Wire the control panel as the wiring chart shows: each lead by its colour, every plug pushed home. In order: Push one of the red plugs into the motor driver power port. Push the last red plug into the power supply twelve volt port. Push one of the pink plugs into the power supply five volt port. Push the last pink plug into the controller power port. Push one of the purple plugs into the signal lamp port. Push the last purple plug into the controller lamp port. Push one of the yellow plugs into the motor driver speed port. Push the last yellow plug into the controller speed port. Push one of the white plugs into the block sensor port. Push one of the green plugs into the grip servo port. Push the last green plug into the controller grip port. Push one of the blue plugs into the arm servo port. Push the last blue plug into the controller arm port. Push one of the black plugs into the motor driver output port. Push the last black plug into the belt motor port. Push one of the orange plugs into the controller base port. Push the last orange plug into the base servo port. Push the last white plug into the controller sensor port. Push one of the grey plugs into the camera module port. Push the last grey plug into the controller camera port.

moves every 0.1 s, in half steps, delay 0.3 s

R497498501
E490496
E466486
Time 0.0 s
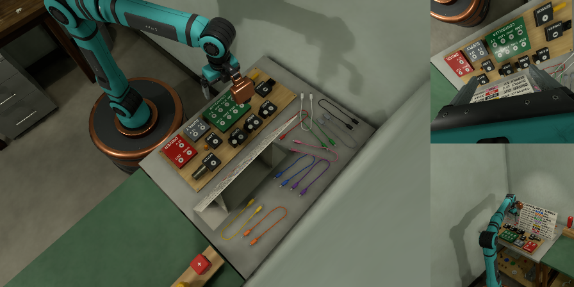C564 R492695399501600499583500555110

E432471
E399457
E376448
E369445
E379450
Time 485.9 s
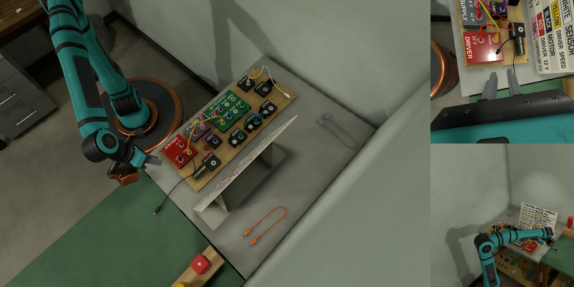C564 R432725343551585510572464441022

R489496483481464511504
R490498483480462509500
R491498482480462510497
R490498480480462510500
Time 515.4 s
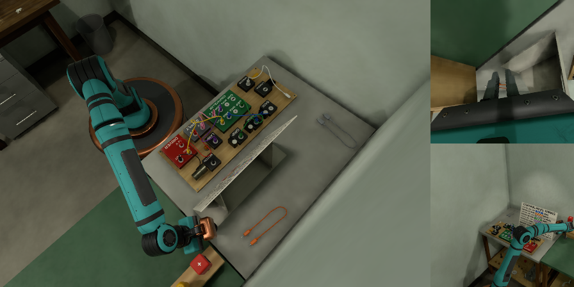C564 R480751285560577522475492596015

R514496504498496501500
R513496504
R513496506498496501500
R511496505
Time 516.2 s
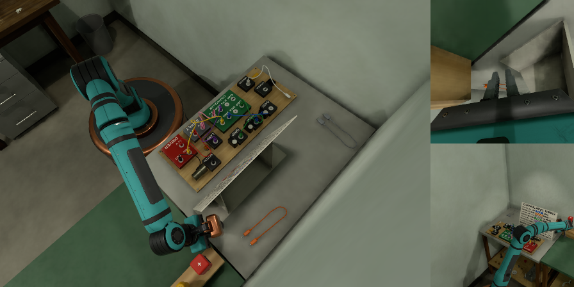C564 R484751286558579522471494596015

R511498504497498503500
R511498504496496505500
R511498504
R513498504499498504500
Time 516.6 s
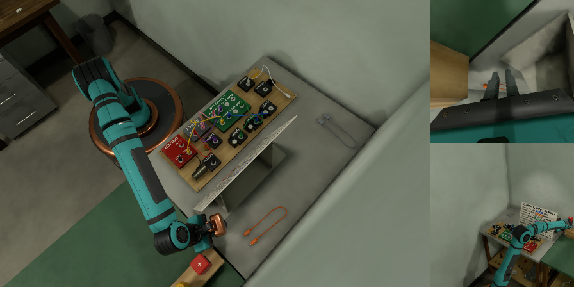C564 R487751287555580522470495595015

R511500504499498504500
R511498504497498503500
R512498502
R514494503
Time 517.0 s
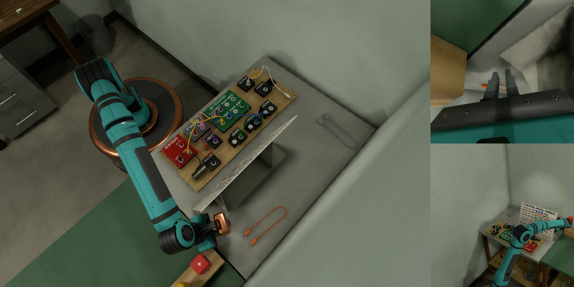C564 R489751287553582522469495595015

R514494503499500497500
R514494503
R513494500499500496500
R513496498497498495500
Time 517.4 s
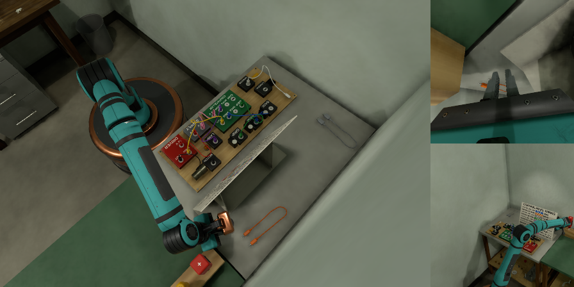C564 R492751287552583521468496595015

R513496498497498495500
R513496498496498494500
R514494496496498494500
R513496494494498492500
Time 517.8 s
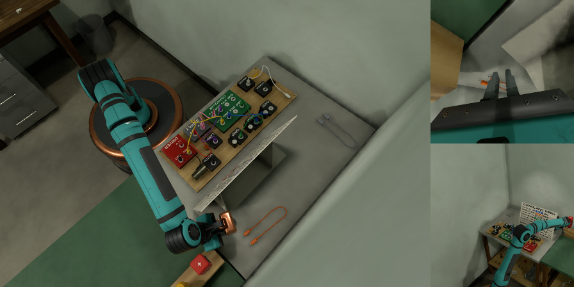C564 R494751287554582521468497595015

R513496494494500492506
R513496494493500489500
R513494494493500489500
R513496494493500489500
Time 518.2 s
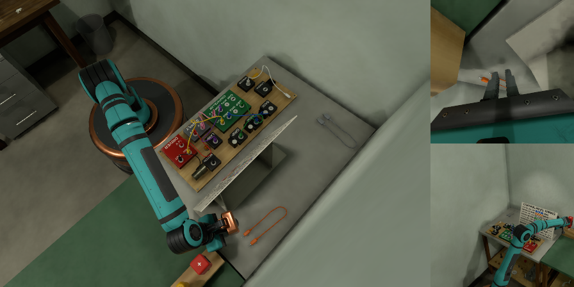C564 R496750286556580520466501594015

R513496494493502489500
R515496495494502487500
R515496495496504488500
R514496496496504488500
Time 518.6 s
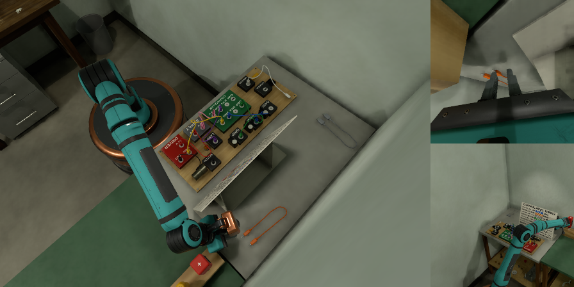C564 R499750284561577516466507594021

R516498497496504488500
R515496499497502489500
R511498499499502491500
R504496499499500496500
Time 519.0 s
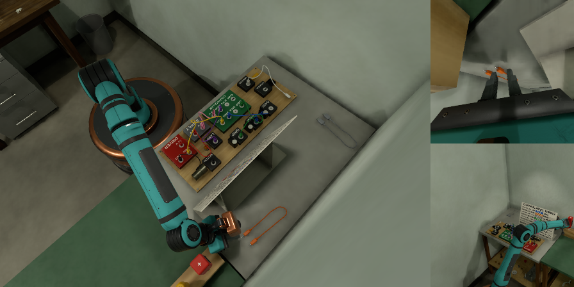C564 R502750283568572512469513594021

hold
hold
R499498502
hold
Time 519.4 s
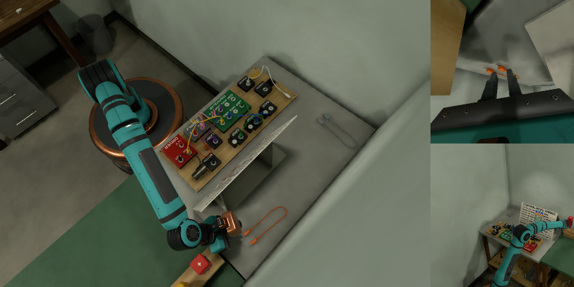C564 R504750283571569511471515594021

hold
R499498502500500500505
R504498501499500497500
R510498503500502494500
R513498504499502491500
R513498504500502492500
R514500502500502492497
R514502502500502492500
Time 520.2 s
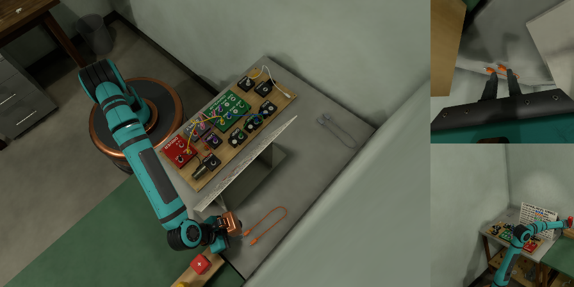C564 R505750283572568511471516594024

R512502501500500492500
R512502503500500494500
R510504501500500494500
R510506501
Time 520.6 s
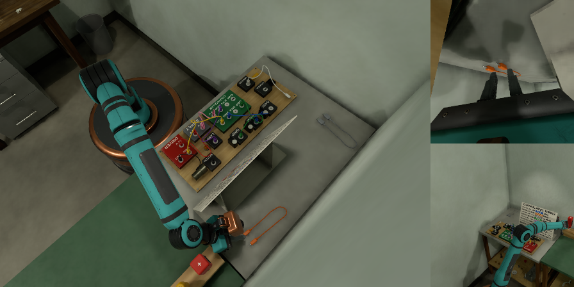C564 R507750283575565510473517595023

R508508502499500498500
R505508504
R503508503
R504508501498498499500
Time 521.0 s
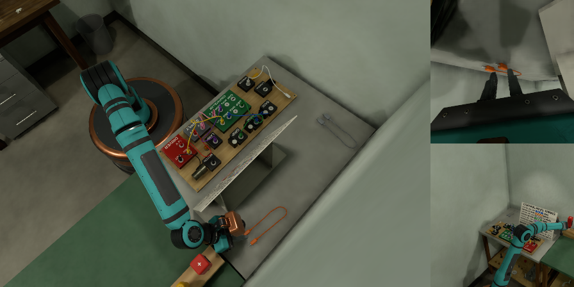C564 R509752283578561510474518595023

R502508501
hold
R499500502
R499498502
